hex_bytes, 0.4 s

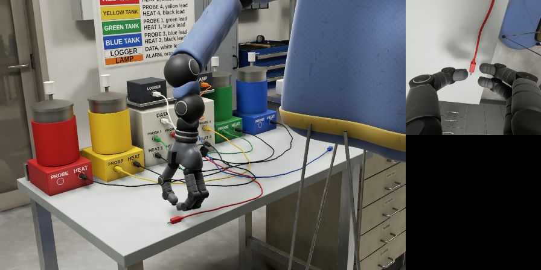R -80 531 1137, -14 98 -10, 69 3 -72, 20, tips 0 -22 159, 15 21 161, -15 20 160. Base. Camera 575, -1 28 96, 100 3 0

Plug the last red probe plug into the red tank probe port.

8077FD8407F38017DCDE2800800800800800800800800800800800800
